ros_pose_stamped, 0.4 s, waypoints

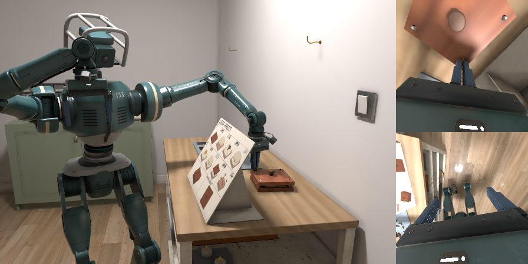R 397 -125 334, 0 0 -100, 0 -100 0, 110. L 408 545 63, 0 0 -100, -3 -100 0, 4. Base. Camera 1360 -336 516, -83 51 -23, 53 85 0
right_pose: {position: {x: 0.3973, y: -0.1252, z: 0.3339}, orientation: {x: 1.000, y: 0.000, z: 0.000, w: 0.000}}
right_gripper: {position: 0.1100}
left_pose: {position: {x: 0.4083, y: 0.5448, z: 0.0627}, orientation: {x: -1.000, y: 0.016, z: 0.000, w: 0.001}}
left_gripper: {position: 0.0042}
base: {forward: 0.0000, left: 0.0000, turn_left: 0.000}

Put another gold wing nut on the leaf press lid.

right_pose: {position: {x: 0.3974, y: -0.1254, z: 0.3338}, orientation: {x: 1.000, y: 0.000, z: 0.000, w: 0.000}}
left_pose: {position: {x: 0.4084, y: 0.5447, z: 0.0637}, orientation: {x: -1.000, y: 0.017, z: 0.000, w: 0.001}}
left_gripper: {position: 0.0196}
